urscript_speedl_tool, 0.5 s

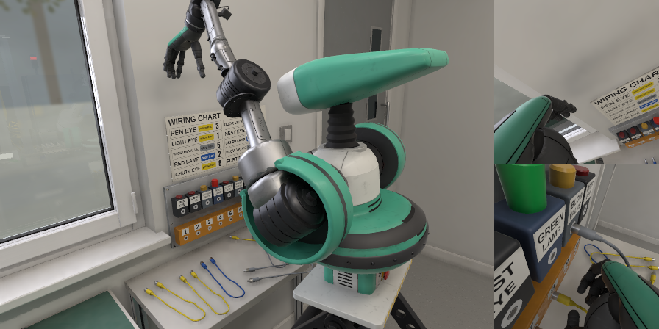R 50 553 1278, -36 90 22, 71 11 69, 14, tips 17 26 107, 17 68 107, 6 43 74, -10 41 66, -22 39 60. L -178 -24 982, -2 100 2, 79 3 -61, 96, tips 15 12 123, 21 -106 124, 4 -106 125, -13 -107 122, -28 -104 102. Base. Camera 666, -1 27 96, 100 5 0

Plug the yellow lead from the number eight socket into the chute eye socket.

speedl(in_tool([-0.006, -0.133, -0.003, 0.12, 0.09, -0.44]), a=5) # right
rq_move(216) # right
set_thumb([0.000, 0.000, 0.000]) # right
set_index([0.000, 0.000, 0.000]) # right
set_middle([0.000, 0.000, 0.000]) # right
set_ring([0.000, 0.000, 0.000]) # right
set_little([0.000, 0.000, 0.000]) # right
speedl(in_tool([0.000, 0.000, 0.000, 0.00, 0.00, 0.00]), a=5) # left
rq_move(0) # left
set_thumb([0.000, 0.000, 0.000]) # left
set_index([0.000, 0.000, 0.000]) # left
set_middle([0.000, 0.000, 0.000]) # left
set_ring([0.000, 0.000, 0.000]) # left
set_little([0.000, 0.000, 0.000]) # left
set_base([0.000, 0.000, 0.000])
